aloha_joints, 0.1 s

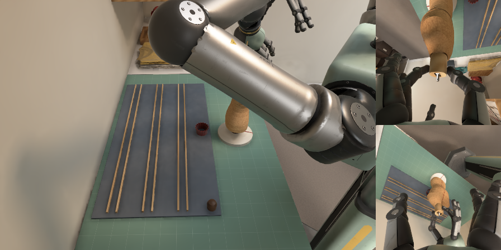R joints 168 34 -125 119 -79 61 -8, 368 -199 1255, -2 0 -100, -98 22 2, 126, tips 0 -76 145, 23 102 130, 0 74 147, -23 102 129. L joints 124 30 -87 126 -57 17 38, 404 -67 1173, 16 -52 -84, 96 29 0, 31, tips 0 25 145, 23 -80 144, 0 -24 147, -23 -77 145. Torso joints 721. Base. Camera 85 694 1575, 45 -59 -67, -80 -60 0
[2.157, 0.526, -1.526, 2.194, -0.991, 0.301, 0.665, 0.25, 0.000, 0.025, 0.145, 0.023, -0.080, 0.144, 0.000, -0.024, 0.147, -0.023, -0.077, 0.145, 2.932, 0.600, -2.186, 2.070, -1.382, 1.062, -0.139, 1.00, 0.000, -0.076, 0.145, 0.023, 0.102, 0.130, 0.000, 0.074, 0.147, -0.023, 0.102, 0.129, 0.721, 0.000, 0.000, 0.000]

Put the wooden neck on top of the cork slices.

[2.164, 0.535, -1.518, 2.198, -0.995, 0.312, 0.667, 0.25, 0.000, 0.026, 0.145, 0.023, -0.081, 0.144, 0.000, -0.024, 0.146, -0.023, -0.077, 0.145, 2.933, 0.600, -2.186, 2.070, -1.382, 1.063, -0.138, 1.00, 0.000, -0.075, 0.145, 0.023, 0.104, 0.128, 0.000, 0.074, 0.147, -0.023, 0.102, 0.130, 0.721, 0.000, 0.000, 0.000]
